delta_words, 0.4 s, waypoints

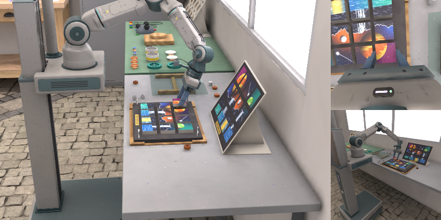R 65 768 1792, -41 91 -3, -8 0 100, 55. Base. Camera 822, 0 41 91, 100 0 0

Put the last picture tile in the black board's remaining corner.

R right 1 down 17 close 10
